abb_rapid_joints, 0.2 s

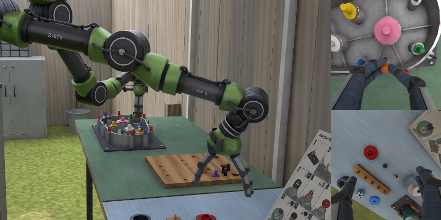R joints 3 72 3 11 -114 18, 707 -236 134, 0 -1 -100, 94 -34 0, 126, tips 0 -75 146, 12 74 147, -12 74 147. L joints 64 30 80 -19 -80 -149, 321 770 100, 0 -8 -100, -11 99 -8, 5, tips 0 12 146, 12 -9 147, -12 -12 147. Torso joints 655. Base. Camera 668 -1392 567, -10 97 -20, 99 11 3
T_ROB_R: MoveAbsJ [3.2,72.4,3.3,11.3,-114.0,17.7], vmax, fine, tool0;
T_ROB_R: g_MoveTo 126.1;
T_ROB_R: Set_thumb [0.0,-74.9,145.6];
T_ROB_R: Set_index [11.5,73.6,146.7];
T_ROB_R: Set_middle [-11.5,73.6,146.7];
T_ROB_L: MoveAbsJ [63.7,29.8,79.9,-18.9,-79.7,-149.3], vmax, fine, tool0;
T_ROB_L: g_MoveTo 5.4;
T_ROB_L: Set_thumb [0.0,12.1,145.5];
T_ROB_L: Set_index [11.5,-8.9,147.1];
T_ROB_L: Set_middle [-11.5,-11.8,147.0];
Set_torso [655.0];
Set_base [0.0,0.0,0.0];

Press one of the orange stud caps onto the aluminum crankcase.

T_ROB_L: MoveAbsJ [63.8,29.5,79.5,-18.9,-78.9,-149.1], vmax, fine, tool0;
T_ROB_L: g_MoveTo 0.0;
T_ROB_L: Set_thumb [0.0,7.0,143.4];
T_ROB_L: Set_index [11.5,-4.0,145.3];
T_ROB_L: Set_middle [-11.5,-6.9,145.5];
